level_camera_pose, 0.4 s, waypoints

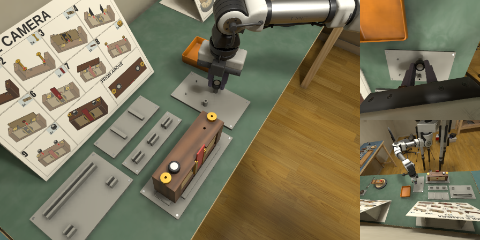R 106 596 497, 0 100 0, 94 0 -33, 23. Camera 636, 1 85 53, 100 -1 0
R527649374500600500594500467023

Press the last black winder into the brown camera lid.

R526626372500600500594500467000
